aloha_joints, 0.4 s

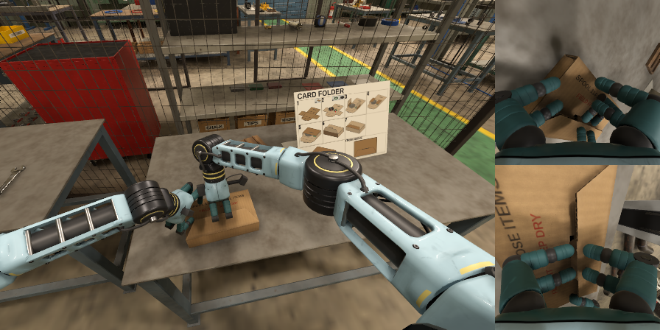R joints 77 0 -94 49 -81 96 46, 458 2 45, -40 -3 -92, -92 -7 40, 9, tips 19 -11 107, 19 14 107, -19 14 106, -19 -10 107. L joints 63 45 -82 114 -133 64 36, 500 88 59, 45 -24 -86, 67 -53 51, 41, tips 19 29 113, 19 -29 113, -19 -28 112, -19 29 113. Torso joints 680. Base. Camera 130 -15 584, 70 -13 -70, -18 -98 0
[1.099, 0.794, -1.435, 1.987, -2.326, 1.110, 0.634, 0.37, 0.019, 0.029, 0.113, 0.019, -0.029, 0.113, -0.019, -0.028, 0.112, -0.019, 0.029, 0.113, 1.352, -0.008, -1.632, 0.863, -1.405, 1.668, 0.802, 0.08, 0.019, -0.011, 0.107, 0.019, 0.014, 0.107, -0.019, 0.014, 0.106, -0.019, -0.010, 0.107, 0.680, 0.000, 0.000, 0.000]

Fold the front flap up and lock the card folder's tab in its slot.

[1.087, 0.791, -1.446, 1.980, -2.357, 1.096, 0.642, 0.37, 0.019, 0.029, 0.113, 0.019, -0.028, 0.113, -0.019, -0.052, 0.118, -0.019, 0.029, 0.113, 1.317, -0.154, -1.632, 0.560, -1.362, 1.778, 0.659, 0.06, 0.019, -0.011, 0.108, 0.019, 0.012, 0.107, -0.019, 0.012, 0.107, -0.019, -0.009, 0.106, 0.679, 0.000, 0.000, 0.000]
